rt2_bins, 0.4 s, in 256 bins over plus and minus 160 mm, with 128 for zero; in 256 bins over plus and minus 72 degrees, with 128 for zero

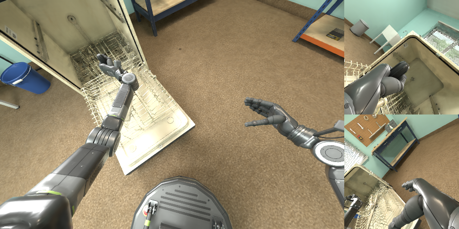R 561 -191 375, 10 97 -24, 98 -14 -15, 96, tips 15 -12 123, 21 106 124, 4 106 125, -13 107 122, -28 104 102. L 793 509 402, 92 40 6, 40 -91 -8, 0, tips 37 -76 93, 20 -40 67, 5 -38 66, -10 -36 53, -28 -33 56. Camera 329 18 800, 38 17 -91, 18 -98 -11

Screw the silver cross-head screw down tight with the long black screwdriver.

0 128 127 128 128 128 128 0 128 128 128 128 128 128 128 128 128 128 128 128 128 128 128 128 126 123 128 127 125 255 128 128 128 128 128 128 128 128 128 128 128 128 128 128 128
